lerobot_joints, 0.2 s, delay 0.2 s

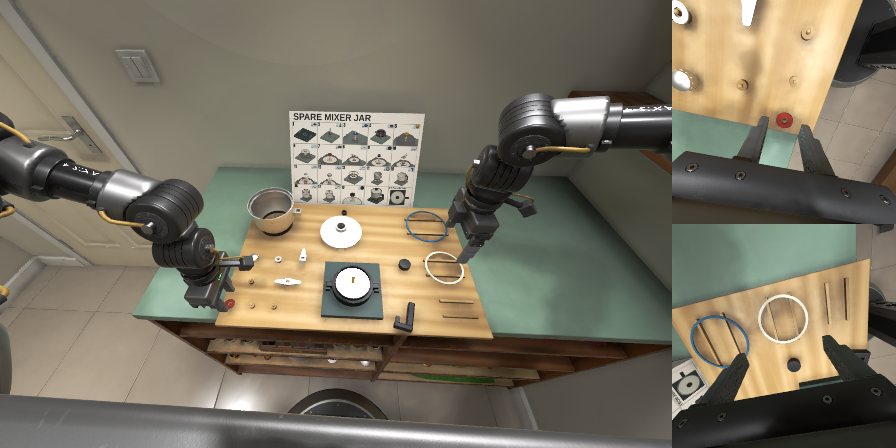R joints 108 36 -116 111 -71 9 72, 496 -267 145, 0 0 -100, -100 -1 0, 96. L joints 100 41 -126 135 -63 -14 89, 362 282 54, 0 0 -100, -100 -1 0, 40. Torso joints 804. Base. Camera 128 4 616, 65 3 -76, 5 -100 0
{"right_j1.pos": 108.5, "right_j2.pos": 36.1, "right_j3.pos": -115.7, "right_j4.pos": 110.8, "right_j5.pos": -71.1, "right_j6.pos": 9.0, "right_j7.pos": 72.4, "right_grip.pos": 87, "left_j1.pos": 100.4, "left_j2.pos": 40.9, "left_j3.pos": -125.9, "left_j4.pos": 135.2, "left_j5.pos": -63.4, "left_j6.pos": -14.0, "left_j7.pos": 89.0, "left_grip.pos": 36, "t1.pos": 804.1, "forward.pos": 0.0, "left.pos": 0.0, "turn_left.pos": 0.0}

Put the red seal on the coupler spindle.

{"right_j1.pos": 108.2, "right_j2.pos": 36.1, "right_j3.pos": -115.9, "right_j4.pos": 110.7, "right_j5.pos": -70.9, "right_j6.pos": 8.8, "right_j7.pos": 72.3, "right_grip.pos": 87, "left_j1.pos": 94.6, "left_j2.pos": 41.6, "left_j3.pos": -123.6, "left_j4.pos": 132.7, "left_j5.pos": -64.4, "left_j6.pos": -17.4, "left_j7.pos": 86.7, "left_grip.pos": 36, "t1.pos": 806.5, "forward.pos": 0.0, "left.pos": 0.0, "turn_left.pos": 0.0}
